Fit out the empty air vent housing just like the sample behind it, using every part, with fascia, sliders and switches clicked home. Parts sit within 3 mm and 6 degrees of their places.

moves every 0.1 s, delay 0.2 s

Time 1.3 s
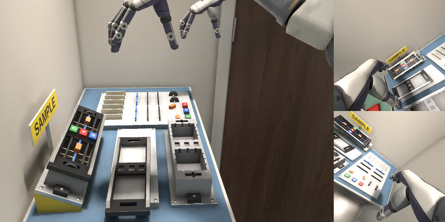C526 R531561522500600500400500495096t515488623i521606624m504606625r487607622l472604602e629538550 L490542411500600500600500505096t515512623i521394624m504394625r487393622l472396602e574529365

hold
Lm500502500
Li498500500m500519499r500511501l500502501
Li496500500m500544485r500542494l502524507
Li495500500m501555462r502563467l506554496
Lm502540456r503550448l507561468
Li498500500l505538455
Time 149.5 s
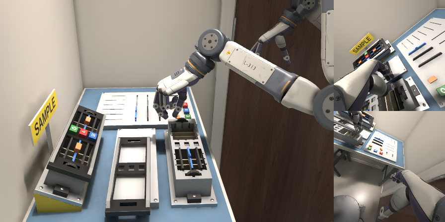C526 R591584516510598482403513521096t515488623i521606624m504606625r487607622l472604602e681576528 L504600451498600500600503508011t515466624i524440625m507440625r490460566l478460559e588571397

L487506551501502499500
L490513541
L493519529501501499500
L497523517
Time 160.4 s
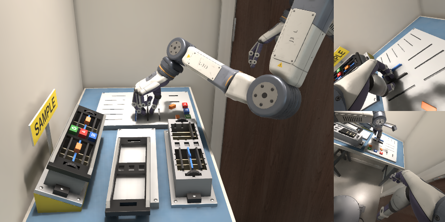C526 R591584516510598482403513521096t515488623i521606624m504606625r487607622l472604602e681576528 L487614482500600500600500505010t515465624i524440625m507440625r490460566l479461559e563574417

Lt500498500i499500500m499501500
Lt501493498i499503499m499504498r500500498l500499498
Lt501488496i499505499m499506498r500500497l501500497
Li499505499m500505498r500500497l501500497
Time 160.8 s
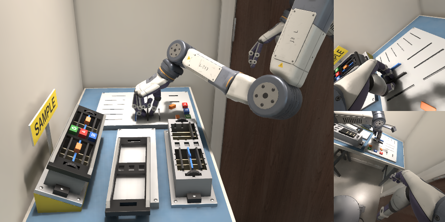C526 R591584516509598482403513521096t515488623i521606624m504606625r487607622l472604602e681576528 L487615482500600500600500505009t515465624i524440625m506441625r490460566l479461559e563574417

Lr500500497l501500497
Lm500504499r500500497
Li500503499r500500497l500500498
Lr500500497l500500498
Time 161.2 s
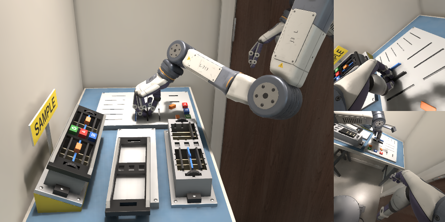C526 R591584516510598482403513521096t515488623i521606624m504606625r487607622l472604602e681576528 L487615482500600500600500505001t516459622i523444624m506444624r490460562l479461556e563574417

Lt501493498m500504498l500499498
Lr500499498l500499498
Lr500499498l500499498
Li499503499m499504498
L500495500
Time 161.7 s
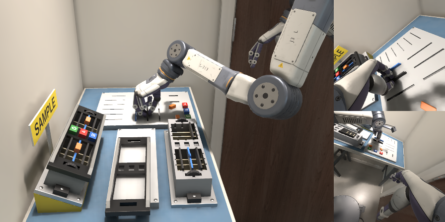C526 R591584516510598482403513521096t515488623i521606624m504606625r487607622l472604602e681576528 L487615482500600500600500505000t516459623i523444624m506444624r490460558l479460552e563574417

L500487500r499499499l500499499
L500479499
L501475498
L503475495i500504499r500498500
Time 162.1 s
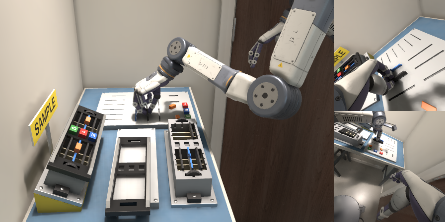C526 R591584516510598482403513521096t515488623i521606624m504606625r487607622l472604602e681576528 L487612481499600500600501505000t516459623i523444624m506445624r490459556l478459551e563574417

L505478489
L508484484
L509490482
L507494485
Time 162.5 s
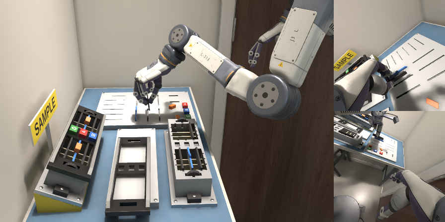C526 R591584516510598482403513521096t515488623i521606624m504606625r487607622l472604602e681576528 L488603479499600500600501505000t516459623i523444625m506445624r490457556l478458551e562573415

L504498492
hold
hold
hold
